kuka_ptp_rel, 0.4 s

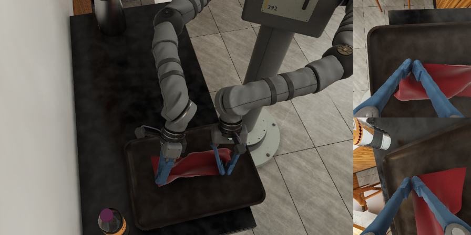R joints 85 23 -86 54 -136 76 77, 816 -223 965, 51 -5 -86, -77 -46 -43, 2. L joints 91 -6 -97 49 -138 95 49, 717 -44 965, 39 15 -91, 34 -94 0, 2. Camera 1115 -63 1865, -50 -18 -85, -34 94 0

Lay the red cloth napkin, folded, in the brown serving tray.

R: PTP_REL {A1 -2.13, A2 -7.47, A3 1.42, A4 -13.49, A5 1.91, A6 -4.74, A7 -4.14}
R: GRIP(0.0)
L: PTP_REL {A1 -3.25, A2 -1.90, A3 0.33, A4 -8.28, A5 0.58, A6 -4.77, A7 -3.25}
L: GRIP(2.8)
